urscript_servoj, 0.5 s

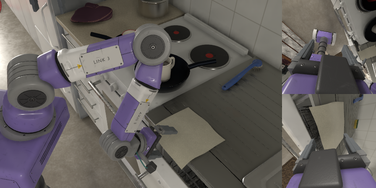R joints 61 53 -36 140 -37 -92 -86, 134 -517 924, 57 -58 -58, 41 -41 82, 94. L joints -34 34 1 86 -18 73 43, 427 -45 1226, 0 0 -100, 0 -100 0, 94. Torso joints 355. Camera -465 -574 1723, 71 16 -69, 20 -98 -2
servoj([1.0641, 0.9333, -0.6246, 2.4388, -0.6442, -1.6028, -1.4964]) # right
rq_move(0) # right
servoj([-0.5994, 0.5950, 0.0184, 1.5027, -0.3085, 1.2656, 0.7426]) # left
rq_move(0) # left
set_torso([0.355])

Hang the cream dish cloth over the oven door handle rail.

servoj([1.0507, 0.9621, -0.5955, 2.3740, -0.5978, -1.5610, -1.4822]) # right
